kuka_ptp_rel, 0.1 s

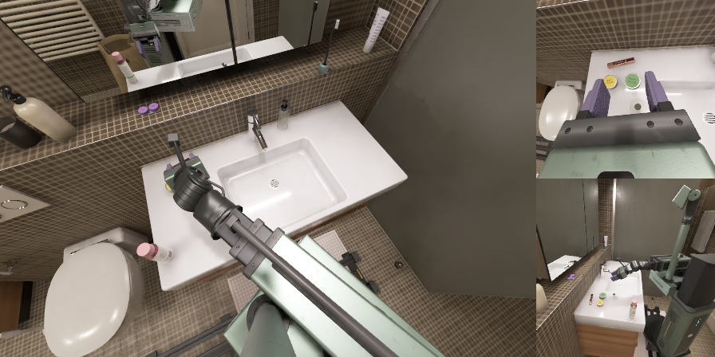R joints -94 20 30 -26 -35 -149, 53 601 1008, 19 83 -52, 97 -23 0, 56. Torso joints 634. Base. Camera 2 214 1496, 34 32 -88, 69 -73 0

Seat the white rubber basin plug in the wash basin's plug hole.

PTP_REL {A1 0.22, A2 -0.1, A3 -0.2, A4 3.03, A5 -3.20, A6 -2.41}
